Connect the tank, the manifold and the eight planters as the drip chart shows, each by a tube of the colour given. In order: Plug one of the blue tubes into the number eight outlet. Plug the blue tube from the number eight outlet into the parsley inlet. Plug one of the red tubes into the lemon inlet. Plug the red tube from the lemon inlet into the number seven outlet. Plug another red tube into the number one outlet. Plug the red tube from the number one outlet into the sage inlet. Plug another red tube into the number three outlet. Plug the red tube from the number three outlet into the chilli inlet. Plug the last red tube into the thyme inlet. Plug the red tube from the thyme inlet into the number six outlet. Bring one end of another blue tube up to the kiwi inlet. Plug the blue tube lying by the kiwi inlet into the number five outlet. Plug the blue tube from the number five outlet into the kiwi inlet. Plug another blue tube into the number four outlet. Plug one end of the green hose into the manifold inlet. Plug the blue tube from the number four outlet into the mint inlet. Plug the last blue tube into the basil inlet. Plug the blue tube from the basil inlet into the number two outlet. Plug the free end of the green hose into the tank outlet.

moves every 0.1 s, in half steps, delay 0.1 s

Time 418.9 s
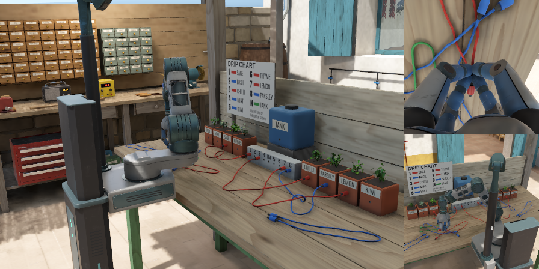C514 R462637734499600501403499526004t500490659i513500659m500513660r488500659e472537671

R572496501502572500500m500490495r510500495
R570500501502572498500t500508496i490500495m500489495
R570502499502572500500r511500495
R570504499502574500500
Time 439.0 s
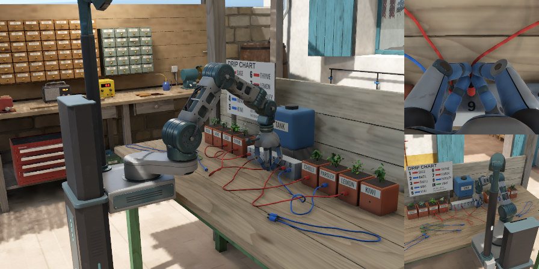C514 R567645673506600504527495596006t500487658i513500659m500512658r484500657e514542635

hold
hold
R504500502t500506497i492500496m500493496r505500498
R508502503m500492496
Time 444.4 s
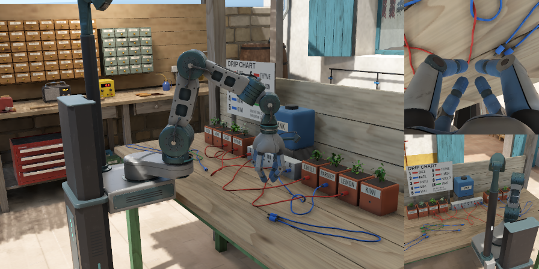C514 R553626589499600500425500433023t500479658i521500658m500521658r479500657e491527598

R499496432500574500500
R497498430500564500500
R497500432498550498500
R501498444498528498500
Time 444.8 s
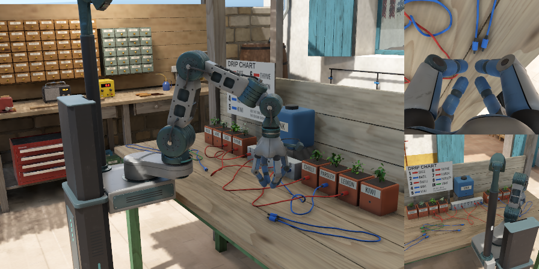C514 R553626576499600501403500475023t500479658i521500658m500521658r479500657e492528594

R502496456
R501496474
hold
hold
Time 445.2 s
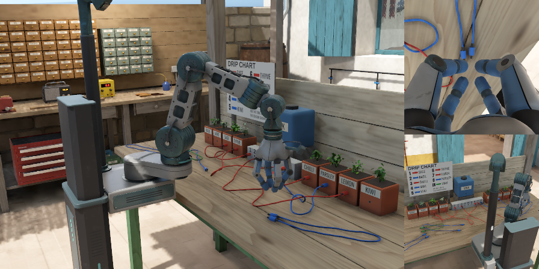C514 R553625567500600500401500487023t500479658i521500658m500521658r479500657e493529591

hold
R509522491500504500500
R520546480500508500500
R528570475500512502500
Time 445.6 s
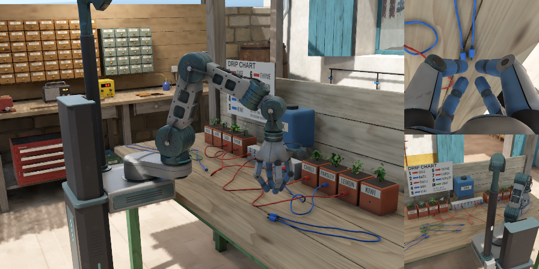C514 R554628565500600500401500489023t500479658i521500658m500521658r479500657e494529590

R526578475500512500500
R516578482500510500500
R509570489498506498500e534526477
R504554496498502498500
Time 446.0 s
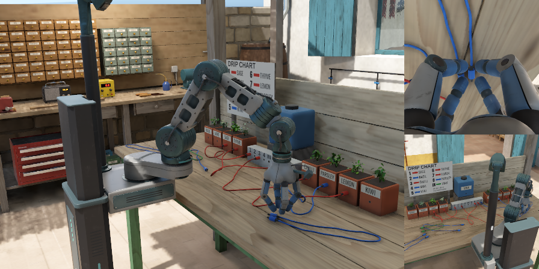C514 R559644561499600501400499496023t500479658i521500658m500521658r479500657e506536585

R500540500
R500532502
R500528502
R500518498
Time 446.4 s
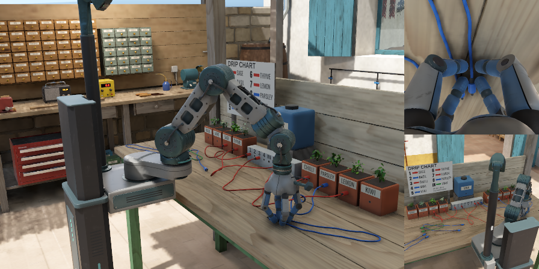C514 R560653561499600500400499497023t500479658i521500658m500521658r479500657e510539582

Rt500505500i495500500m500495500r505500500
hold
Rt500505500i495500500m500495500
R498512500t500505500i495500500m500495500r505500500
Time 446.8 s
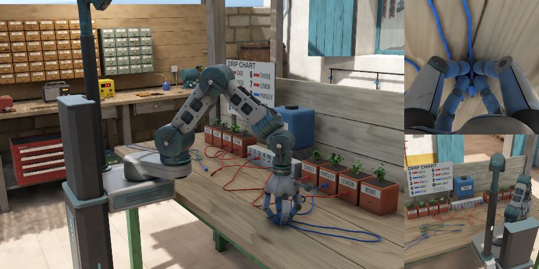C514 R560653561500600500400500497015t500483657i517500657m500518657r482500657e511540582

Rt500505500i495500500m500495500r505500500
Rt500505500i495500500m500498500r505500500
Rt500506500i494500500m500501500r499500500
Rt500506499i494500499
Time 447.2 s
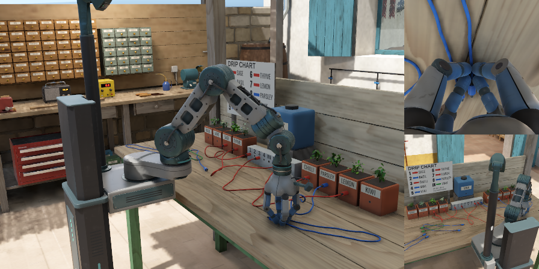C514 R560653561500600500400500497010t500487658i514500658m500516658r485500658e511540582

Rt500502499i493500499m500500499
Ri492500499
Rt500504498i495500498m500497499r503500499
Rt500507497i493500496m500495498r506500497
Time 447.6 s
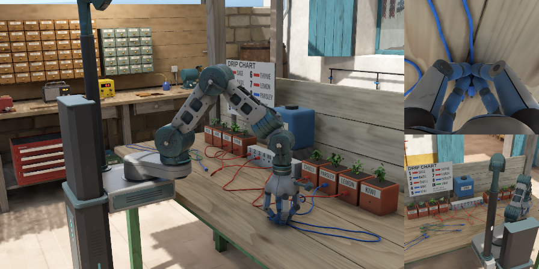C514 R560653560501600499400501497010t500487659i511500659m500516657r483500658e511539582

R496514502m500495498
R496502502r505500498
R494492503
R496478500
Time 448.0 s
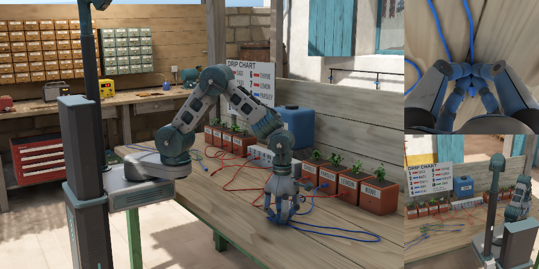C514 R560653560500600499400500497007t500488658i512500658m500514657r486500657e511539582

R498466500
R502462500
R502460500
R500474500
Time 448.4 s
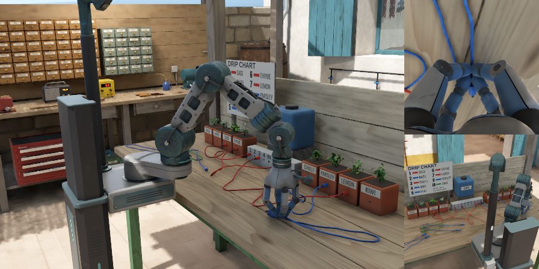C514 R560646561500600500400500497007t500488659i512500659m500514657r486500657e508537584

hold
R500500500
hold
hold
R499484488498490498500
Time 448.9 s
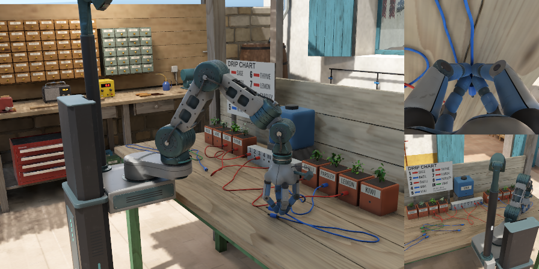C514 R559644561500600500400500497007t500488659i512500659m500514657r486500657e506536584

R500470474496476498500
R503460468494456497500
R509460467489436495500
R515462468485424495500
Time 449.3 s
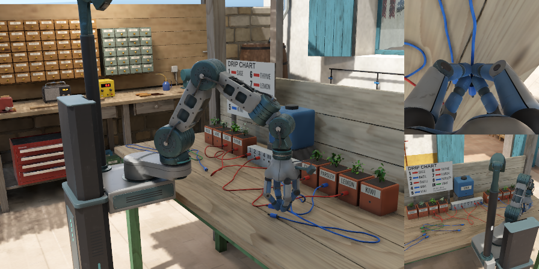C514 R560638556501600497402501479007t500488659i512500658m500514657r486500657e503535584

R519466470482420498500
R528472475480418500500e494500497
R532478481480416504500t500507497i492500496m500496498r505500498
R535484487480416506500
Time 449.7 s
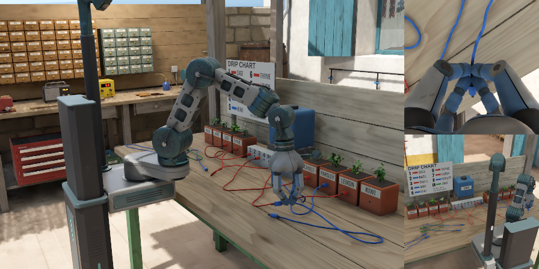C514 R563631550507599489425498434007t500488659i511500658m500514656r486500657e500533583

R537490490478416506500
R538496494477418508500
R538498494475418510500
R538502498475418512500i492500496
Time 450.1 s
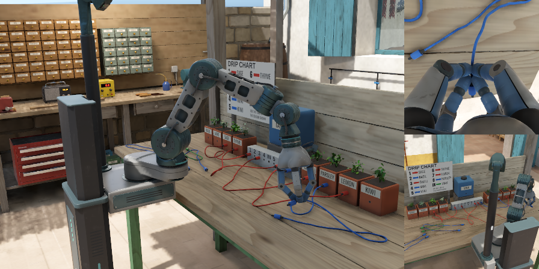C514 R572628547514597479485481403006t500488659i511500658m500513656r487500657e503535584

R538504500475418514500
R538506502473418515500
R537508505473420517500
R535508509472422519500
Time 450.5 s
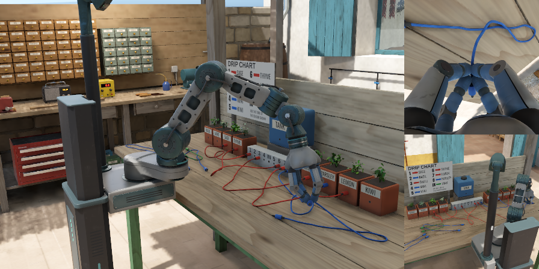C514 R580629546519594471544466417006t500488659i511500658m500513656r487500657e507537586

R535508511472422521500
R537510510470422523500
R535512511470422525500e521520510
R535512513470424527500e521520510
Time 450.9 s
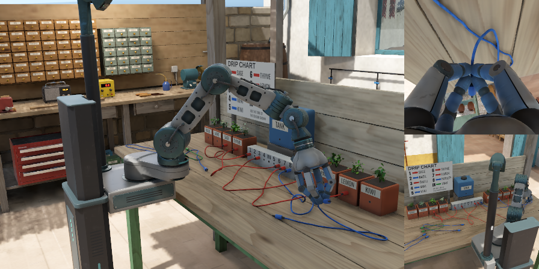C514 R588631548524590465586463464006t500488659i511500658m500513656r487500657e512540589

R533512511470424527500
R536514515468424527500
R534518519469426529500
R534518521469428531500
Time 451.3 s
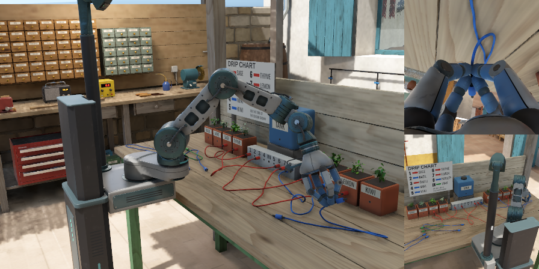C514 R596634551528587459595481524006t500488659i511500658m500513656r487500657e517544591

R536518521469428531500
R536520523471430533500
R539520526471432533500
R543522532473434533500
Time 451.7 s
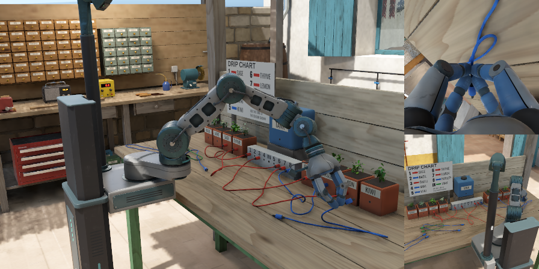C514 R603638555530585456570512570006t500488659i511500658m500513656r487500657e523549596

R548526536475442531500
R554528541484464518500
R557528545
R548520538
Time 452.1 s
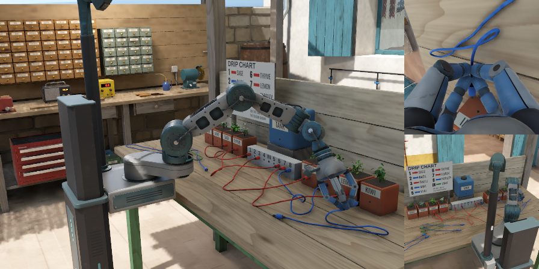C514 R614643562531583454533536587006t500488659i511500658m500513656r487500657e532557602

R535512525i493500497m500497499r503500498
R519504510t500506497i494500497m500498499
hold
hold
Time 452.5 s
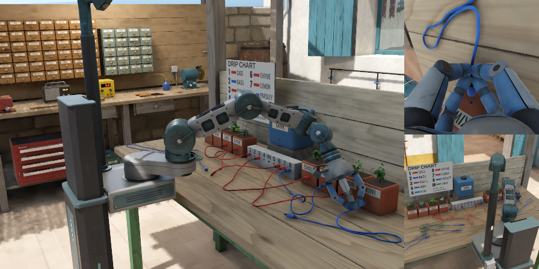C514 R621646568531583454533536587006t500488659i511500658m500513656r487500657e537565607

R500498500500498500500
hold
hold
R510500503497504506500
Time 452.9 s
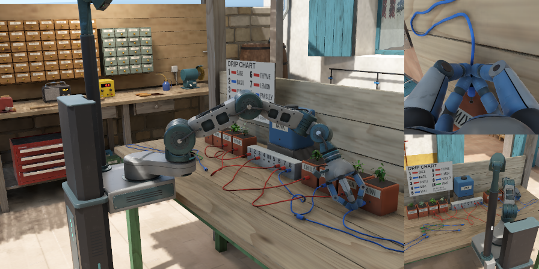C514 R622646568532583454532537587006t500488659i511500658m500513656r487500656e537565607

R524500504491508513500
R525504512491508513500
R513504513e535598549
R505500508498502502500e518576536
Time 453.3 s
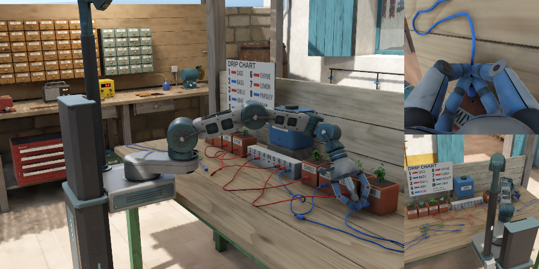C514 R625646569524583450532542585006t500488659i511500658m500513656r487500656e544578614

R503500506m500497499e506540522
Ri493500497r503500499
Rt500507497i492500496m500496498r504500498
Rt500506497i493500496m500497499r503500499
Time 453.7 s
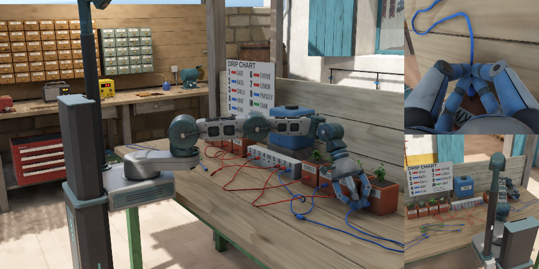C514 R626646570522583449533543584005t500489658i511500658m500513656r487500656e546587619

Ri494500497m500498499r502500499
hold
R500498500i493500497e500490500
R495498492498500500500i492500496m500497498r503500498e493446493
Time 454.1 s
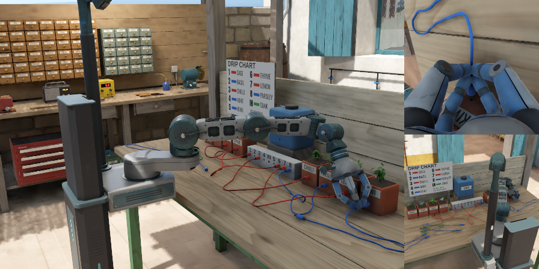C514 R626646570523583449533543584005t500489658i511500658m500513656r488500656e546588619

R485500491500500500500t500506497r504500498e485412487
R481498494r503500498
R486496499m500497499r503500499
hold
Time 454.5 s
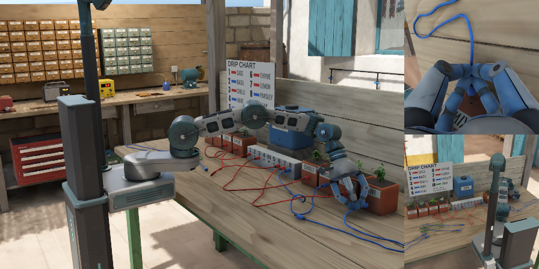C514 R623646569523583449533543584004t500489658i511500658m500512656r488500656e544575617

R498498500
hold
hold
R508498501
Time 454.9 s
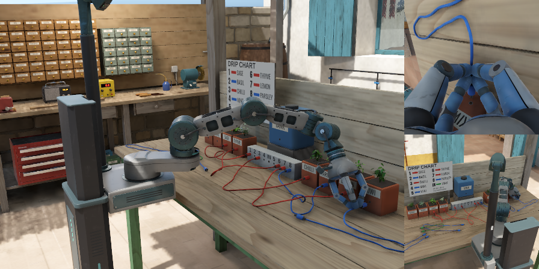C514 R623646569522583449533543584004t500489658i511500658m500512656r488500656e544573617

R515498505
R515500507
R511500507
R509500505
